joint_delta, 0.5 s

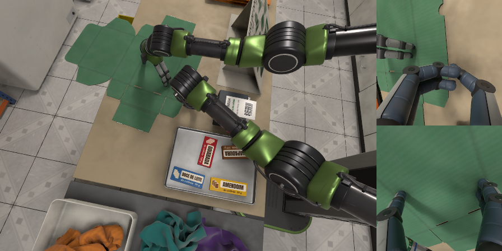R joints 0 54 29 -25 -50 -139, 807 -256 18, 0 1 -100, -86 51 0, 126, tips 0 -71 147, 12 75 146, -12 74 146. L joints -29 46 47 16 -102 5, 660 -168 30, 35 -42 -84, -84 25 -48, 0, tips 0 26 146, 12 19 116, -12 18 115. Torso joints 565. Base. Camera 590 201 727, 3 -34 -94, -97 -24 5

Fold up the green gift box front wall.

R501570333464580555500t500493497i500500500m500500500 L502515461499521492501t500500500i500500500m500500501 B500500500
